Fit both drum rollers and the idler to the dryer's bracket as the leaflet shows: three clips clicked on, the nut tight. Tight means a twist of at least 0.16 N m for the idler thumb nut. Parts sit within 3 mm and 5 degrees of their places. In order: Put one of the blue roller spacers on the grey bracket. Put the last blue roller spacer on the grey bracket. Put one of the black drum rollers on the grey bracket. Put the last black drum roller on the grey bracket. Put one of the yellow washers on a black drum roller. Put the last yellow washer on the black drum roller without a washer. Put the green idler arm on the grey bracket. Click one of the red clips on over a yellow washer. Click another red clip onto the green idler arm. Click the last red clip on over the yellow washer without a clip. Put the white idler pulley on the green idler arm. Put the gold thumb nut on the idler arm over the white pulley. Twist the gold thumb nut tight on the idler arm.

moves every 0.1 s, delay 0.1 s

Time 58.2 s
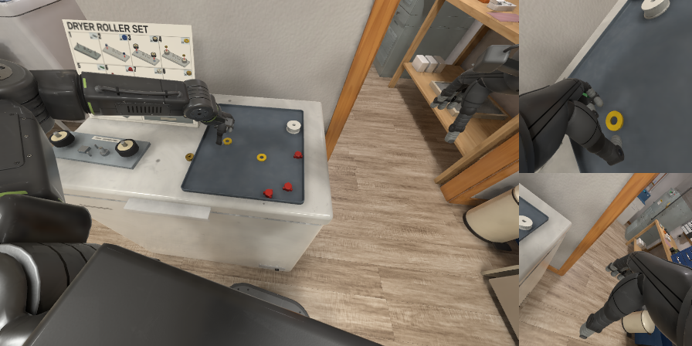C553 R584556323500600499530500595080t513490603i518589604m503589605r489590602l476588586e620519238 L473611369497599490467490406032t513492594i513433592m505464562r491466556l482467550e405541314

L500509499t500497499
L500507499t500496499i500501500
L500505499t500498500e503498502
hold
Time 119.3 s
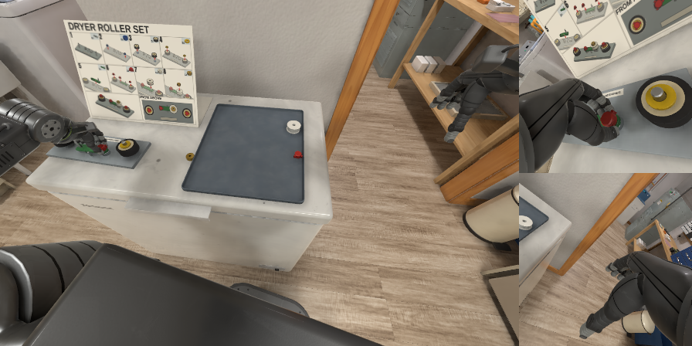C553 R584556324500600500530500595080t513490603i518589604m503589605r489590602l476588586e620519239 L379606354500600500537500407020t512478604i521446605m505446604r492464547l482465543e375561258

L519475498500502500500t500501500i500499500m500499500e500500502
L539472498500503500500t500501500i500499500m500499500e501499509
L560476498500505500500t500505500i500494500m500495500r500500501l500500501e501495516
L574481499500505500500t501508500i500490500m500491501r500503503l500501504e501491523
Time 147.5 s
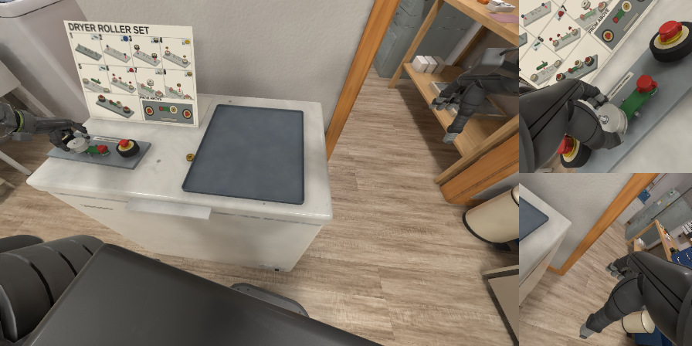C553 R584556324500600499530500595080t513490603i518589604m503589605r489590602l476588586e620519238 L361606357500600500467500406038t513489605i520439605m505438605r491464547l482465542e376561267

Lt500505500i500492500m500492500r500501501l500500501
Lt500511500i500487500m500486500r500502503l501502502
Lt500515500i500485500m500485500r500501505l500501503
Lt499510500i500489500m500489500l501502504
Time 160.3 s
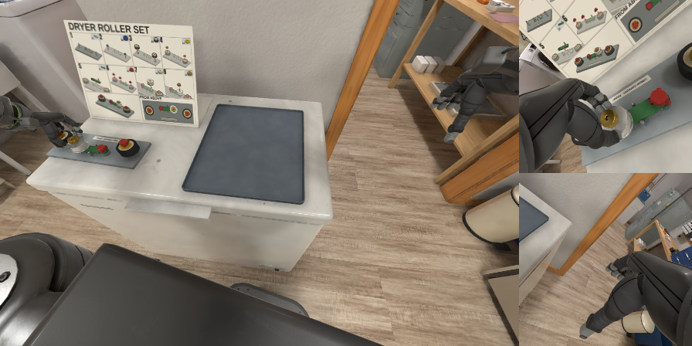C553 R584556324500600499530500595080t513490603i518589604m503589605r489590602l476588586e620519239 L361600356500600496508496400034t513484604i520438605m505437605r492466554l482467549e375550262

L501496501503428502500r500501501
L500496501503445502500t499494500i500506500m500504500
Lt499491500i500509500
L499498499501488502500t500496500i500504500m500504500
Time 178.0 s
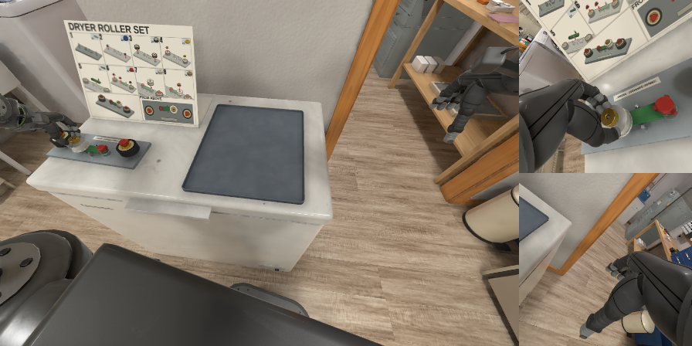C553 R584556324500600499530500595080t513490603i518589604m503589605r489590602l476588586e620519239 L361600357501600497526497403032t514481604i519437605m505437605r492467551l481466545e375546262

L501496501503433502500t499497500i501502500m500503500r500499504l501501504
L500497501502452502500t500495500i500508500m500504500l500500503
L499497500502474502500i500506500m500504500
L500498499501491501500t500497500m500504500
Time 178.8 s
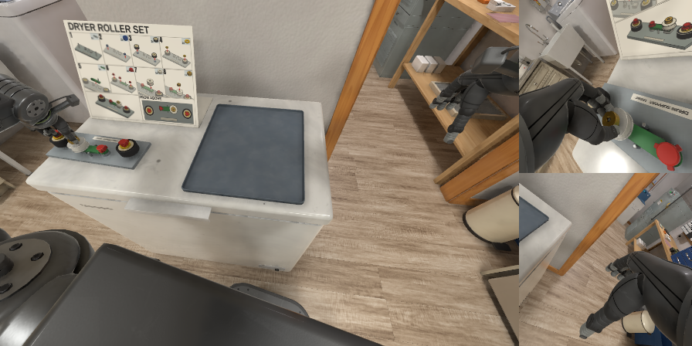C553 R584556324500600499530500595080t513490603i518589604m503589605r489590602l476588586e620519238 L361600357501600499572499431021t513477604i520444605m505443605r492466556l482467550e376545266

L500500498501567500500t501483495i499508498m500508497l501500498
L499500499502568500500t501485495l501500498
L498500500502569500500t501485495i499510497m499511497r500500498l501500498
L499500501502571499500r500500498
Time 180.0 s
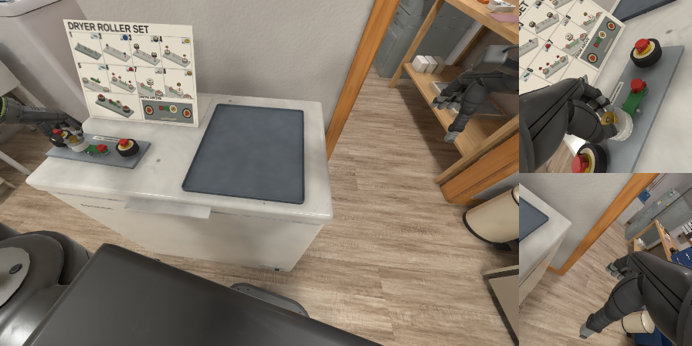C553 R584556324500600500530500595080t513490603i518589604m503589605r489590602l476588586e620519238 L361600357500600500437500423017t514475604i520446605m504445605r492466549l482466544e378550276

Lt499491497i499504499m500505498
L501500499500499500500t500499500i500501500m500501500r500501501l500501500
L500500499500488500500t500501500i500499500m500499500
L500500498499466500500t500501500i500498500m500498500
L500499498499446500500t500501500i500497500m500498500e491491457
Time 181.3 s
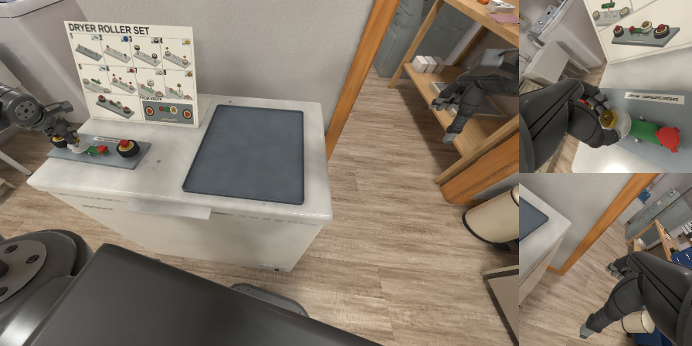C553 R584557324500600499530500595080t513490603i518589604m503589605r489590602l476588586e620519238 L361601357502600499569498427031t513482604i520439605m505439605r492467553l482467547e375545265

Lt500496500i500504500m500505500l500500501
L500499498500498501500i500504500m500505500
Lt500501500i499500500m500501499
Lt501493498i499502499m500504498r500500499l500500499
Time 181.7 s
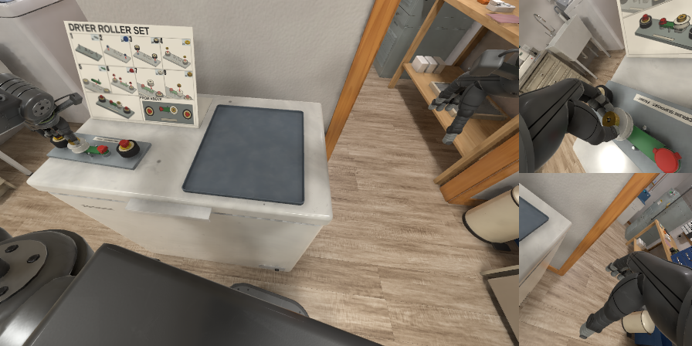C553 R584557324500600499530500595080t513490603i518589604m503589605r489590602l476588586e620519238 L361600357500600500582500443022t513478604i520444605m505443606r492466556l482467550e376546268

Lt501485496i499505499m500507497r500500497l500500498
L501499499500501500500t502482494i499507498m500509497
L501499499500517500500t501484495i499507498r500500497l501500498
L501500499500539500500t500487496l501499498
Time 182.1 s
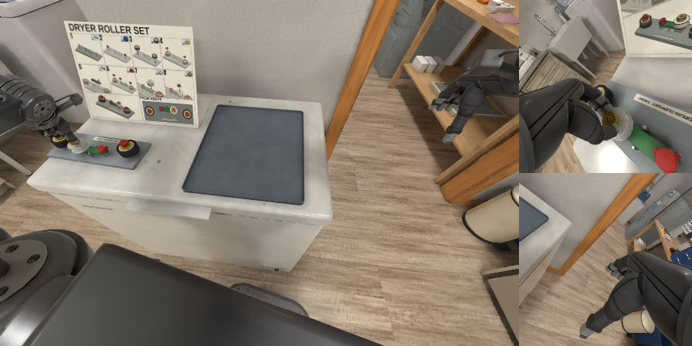C553 R584557324500600499530500595080t513490603i518589604m503589605r489590602l476588586e620519238 L361600357500600500582500443019t513475604i520445605m506444605r492466553l482467549e376546268

L501501498499557499500t500489497i500505499r500500498
L500501498500566500500t500487496i500506499m499509497r500500498l500500498
L499501498501569500500t501485495i499507498m499510496r500500498l500500498
L499501500502568500500t501484495i499508498m499511496r500500498
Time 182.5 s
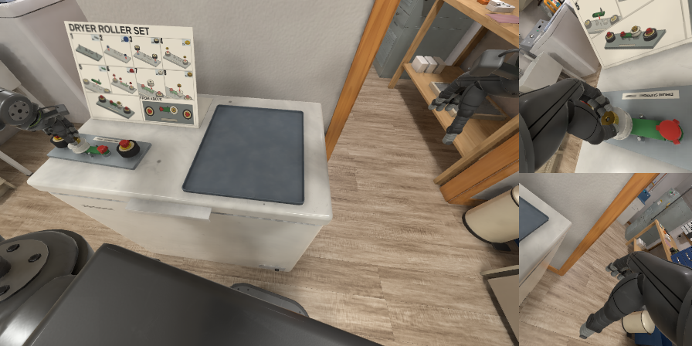C553 R584557324500600500530500595080t513490603i518589604m503589605r489590602l476588586e620519239 L361601357501600498543497410018t513475604i520445605m505444605r492466551l483466546e375544263

L498501500502569500500r500500498l500500498
L499501501502571499500r500499498
L500500501503563499500t500491498i499504499m500505499r500500499
L500500501503541498500t499499500i499500500m501500500r500500501l500500501
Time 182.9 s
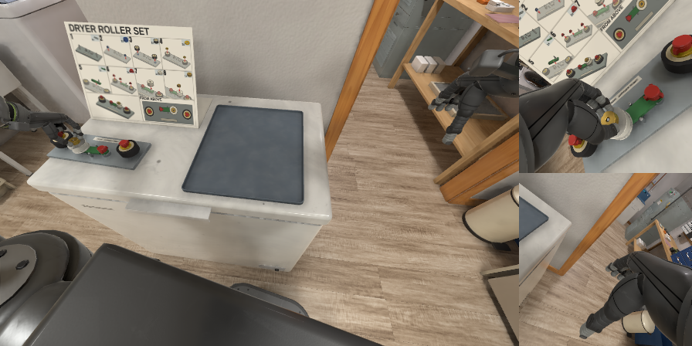C553 R584557324500600500530500595080t513490603i518589604m503589605r489590602l476588586e620519239 L360601357499600497469497405017t514475604i520446605m504445604r492466548l482467544e375548268

L500500501502510499500t499500500i500499500m500498500
L500500499501475500500t499501500i500498500m500498500e494500476
L500499498500449500500t499501500i500498500m500498500
L501497497500436500500t499502500i500497500m500497500
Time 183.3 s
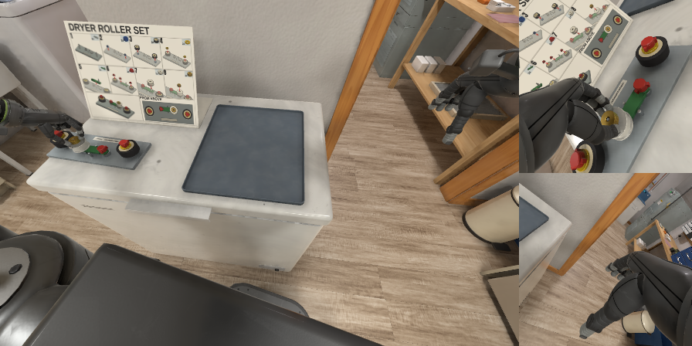C553 R584557324500600499530500595080t513490603i518589604m503589605r489590602l476588586e620519238 L360601357500600499448499415021t514477604i520444605m504443605r492466549l482467545e377550272

L503495498502431500500t500503500i500496500m500496500
L504495500502431500500m500498500
L504495502503430501500t500503500
L502496502503429501500t499503500m500499500r500500503l500500501
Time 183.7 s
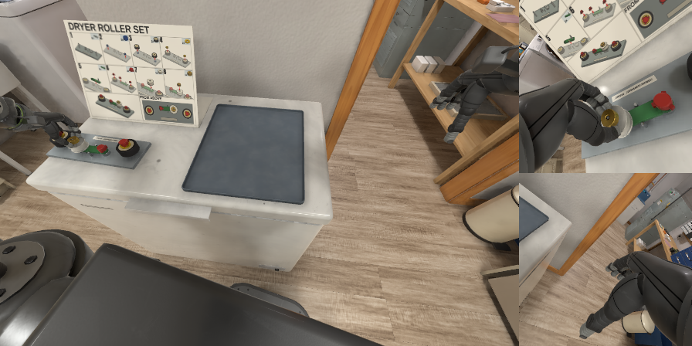C553 R584556324500600499530500595080t513490603i518589604m503589605r489590602l476588586e620519239 L361600356501600497518497402028t514480604i520440605m504439605r492466549l482466545e375544262

L500497502503434502500t499496500i500503500m501503500r500500506l500501505
L499497501503454502500i500504500m501504500
L499498500502476502500
L500499498500493501500t500497500i500504500m500499500
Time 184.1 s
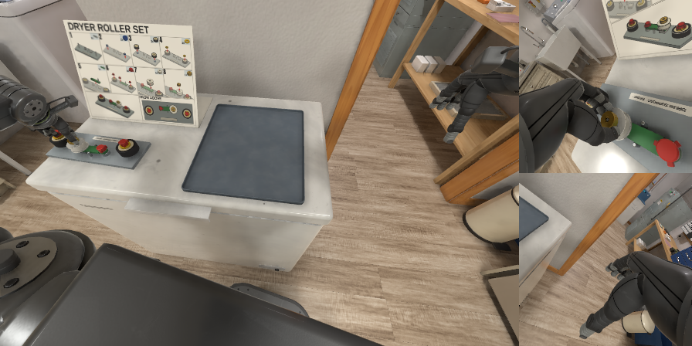C553 R584556324500600499530500595080t513490603i518589604m503589605r489590602l476588586e620519238 L361600357501600500578499437024t513478604i520442605m505441605r492466555l482467549e376544267

L500499498500507500500t500501500i500502500m499500500
L500500498499529500500t500494498m500503499r500500499e498498487
L500500498500549500500t500491497i499502499m500505498r500500497l501500498
L500500498500561500500m500505499
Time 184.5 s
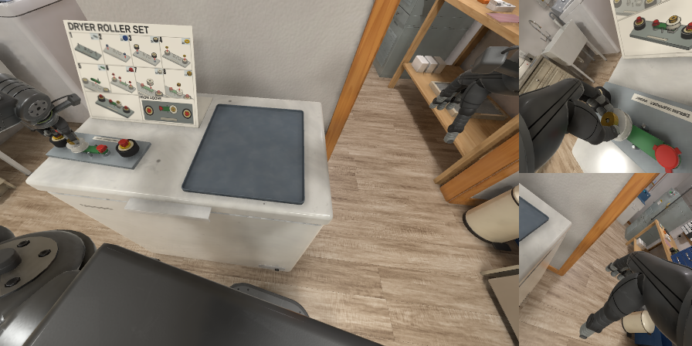C553 R584556324500600499530500595080t513490603i518589604m503589605r489590602l476588586e620519238 L361600357501600500576499435022t513477604i520444605m505442605r492466555l482468550e376544267

L499499498501565500500t499490498i499503499m500506499
L498499499502567500500t499490497i500504499m500507498r500500498l501500498
L497499500502568500500t499488497i500505499m500509497r499500498
L498500501502570499500t498486495i500506498m500509496r499500498l500500498
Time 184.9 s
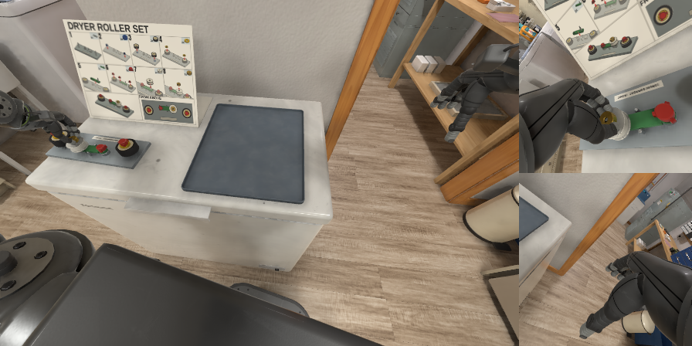C553 R584556324500600500530500595080t513490603i518589604m503589605r489590602l476588586e620519239 L361600357501600497516497401017t515474603i519446604m505442605r492466552l483467547e375543262

L499499502503570499500m500509497r500500498l500500498
L500499502504554498500t496486495r500500498
Lt495486495i499505499m500508498r500499498l500499498
L501499500502514499500
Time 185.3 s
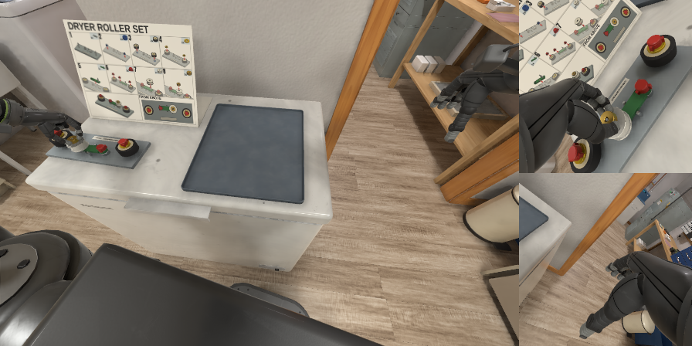C553 R584556324500600500530500595080t513490603i518589604m503589605r489590602l476588586e620519239 L360600357499600498446498416016t516473603i520446604m505443605r492467550l483467545e377549273

hold
L500499499
Lt497487496m499510496r500499499l500499499
hold
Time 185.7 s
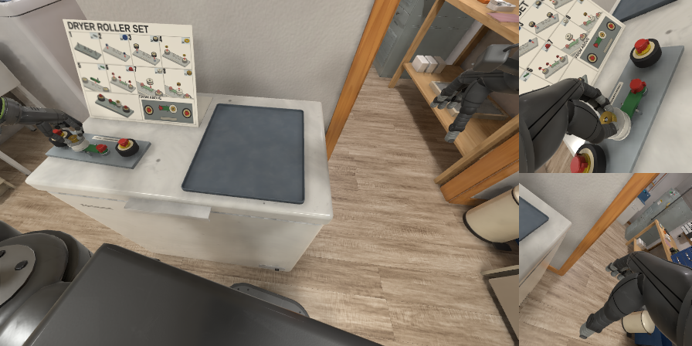C553 R584556324500600500530500595080t513490603i518589604m503589605r489590602l476588586e620519238 L361600357500600500437500423016t514473603i520446604m506442605r492466548l482466544e378550276

hold
L500500499500499500500t498493498i500503499m500506498
L499500499500494500500t500499500i500501500m501500500
L499500499500475500500t500501500i500499500m500499500
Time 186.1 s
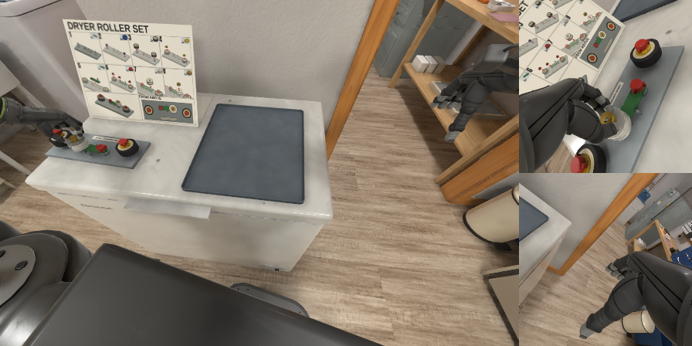C553 R584556324500600499530500595080t513490603i518589604m503589605r489590602l476588586e620519238 L361600357500600500437500422017t514474604i520446604m505442605r492465548l482466543e378550276

L499499499499454501500t500501500i500498500m500498500
L500498498500439500500t500502500i500497500m500498500e492485457
L501496498501434500500t500502500i499498500m500498500
L502496499503433500500t500503500i499497500m500497500
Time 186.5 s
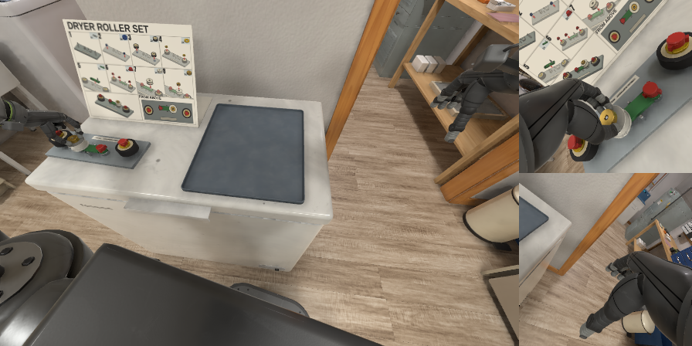C553 R584556324500600499530500595080t513490603i518589604m503589605r489590602l476588586e620519238 L360600357500600497481497402023t515476604i521442605m505439605r492465548l482466543e376547267

L503496501503434500500m500498500e500487493
L503496502503432501500m500500499
L502496501503430501500t498502501i500499501m500501500r500501505l500501503
L500496501503442502500t498497500i500503500m500505500r500501508l500502507
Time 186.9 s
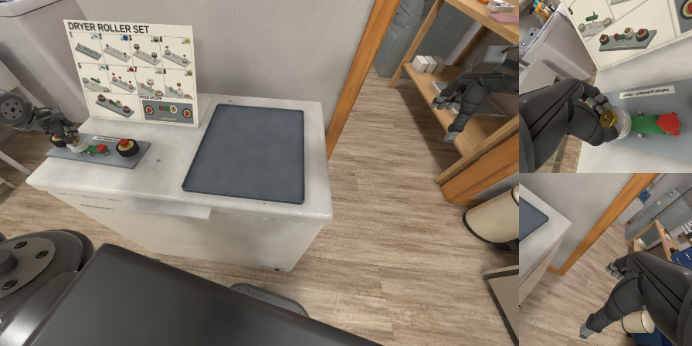C553 R584556324500600499530500595080t513490603i518589604m503589605r489590602l476588586e620519238 L361600357502600498553497415027t514478604i520440605m505438605r492465548l482466543e375543263

Li500504500r500501507
Li500505500m500505500
L500499498t500501500i500504500m500505500
Lt500498500i500501500m500501500
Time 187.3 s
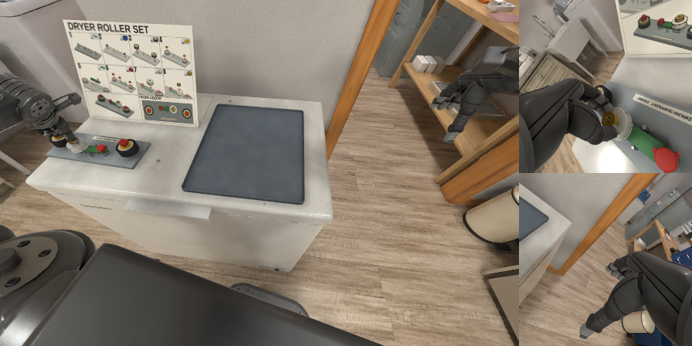C553 R584556324500600499530500595080t513490603i518589604m503589605r489590602l476588586e620519238 L361600357501600501582500443022t513477604i520444605m505442605r492466555l482468550e376544268

Lt501492498i500502499m500502499r500500498l501499499
Lt501486496i499504498m500504498l501500498
Li499505498r500500497l501500498
L500499499500505500500t501488497i499506499m500507498l500500498
L500499499500525500500r500500498l500500498
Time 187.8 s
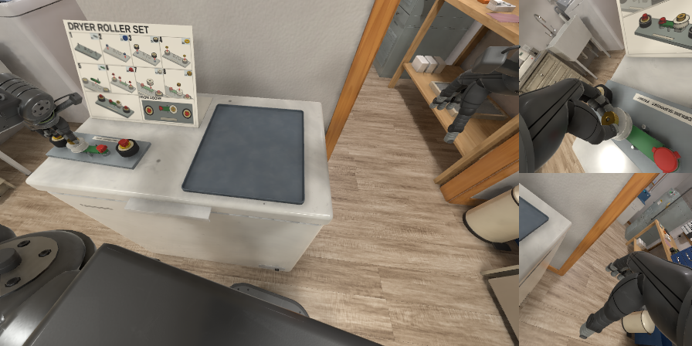C553 R584556324500600499530500595080t513490603i518589604m503589605r489590602l476588586e620519238 L361600357500600500582500443019t513475604i519445605m505443605r492466553l483467548e376544268

L500500499499547500500r500500498l500500498
L500500498500561500500t500487496r500500498
L500501498500566500500t500484495i499508498m500508497r500500498l501499498e498503486
L499501499501567500500t500483494i499508497r500500498
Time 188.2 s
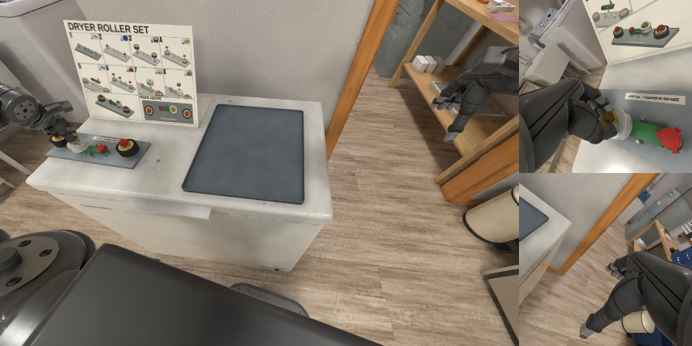C553 R584556324500600500530500595080t513490603i518589604m503589605r489590602l476588586e620519238 L361600357501600498554498416018t513475604i519445605m505444605r492466551l482467546e375542264

L498501500502567500500m500509496r500500498l500499498
L498501500502569499500r500499498
L499501501503571499500t500485495i499507498m499508497
L500500501503557498500t500493498i500503499m500503499r499500500
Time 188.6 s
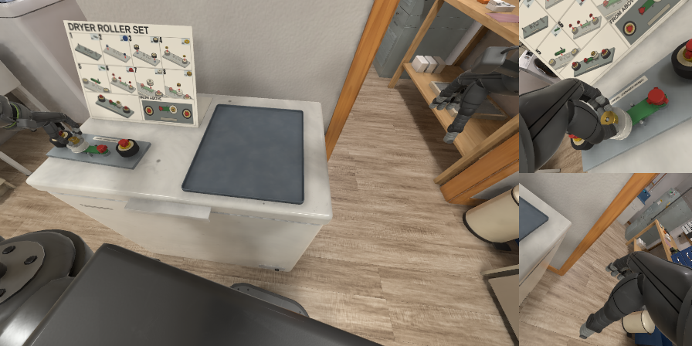C553 R584556324500600500530500595080t513490603i518589604m503589605r489590602l476588586e620519239 L360600357500600497483497402018t513474604i519446604m506444604r492466548l482466544e375546265

L501500502503534499500t499500500i500499500m500500501r500501501l500500501
L501500501502498499500t499501500m500499500
L501499499500466500500t499501500i500498500m500498500
L500498498500444500500t499501500i500498500m500497500
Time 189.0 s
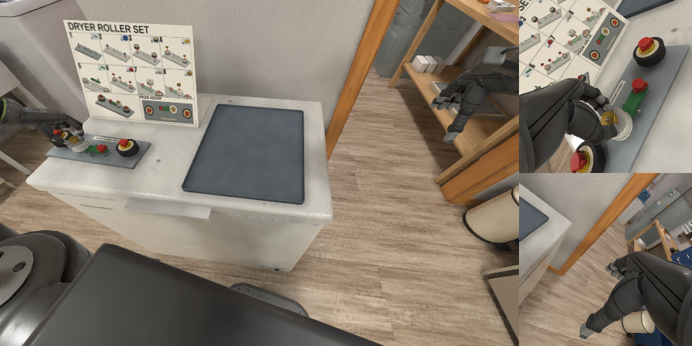C553 R584556324500600499530500595080t513490603i518589604m503589605r489590602l476588586e620519238 L361601357500600500442500419021t514477604i520444604m505443605r492467549l482466544e377549274

L501496498501435500500t500503500i500496500m500496500
L503495499502434500500i499496500m500496500e498479475
L504495500502434500500m500498500e500484489
L503496502503433501500t500503500i500499500r500500502l501501502e501493503
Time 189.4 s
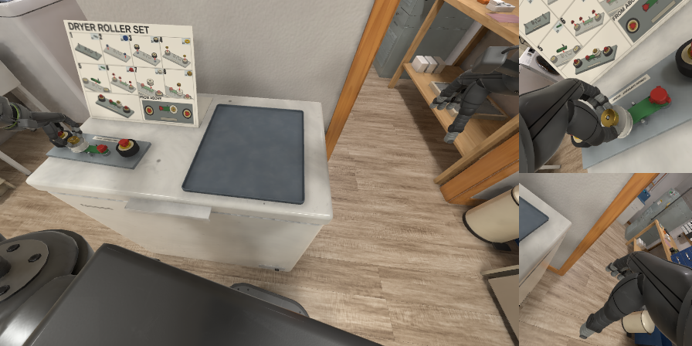C553 R584556324500600500530500595080t513490603i518589604m503589605r489590602l476588586e620519239 L360601357500600497504497400027t513479604i520440605m505439605r492467549l482466544e375544263

L501496502503430501500t500503500l500501503
L500496502503437502500t500496501i501502501m500504501r499500506l500501505
L499497500502457502500t500496501i500503501
L500498499501479502500t500495500i500504500m500505500
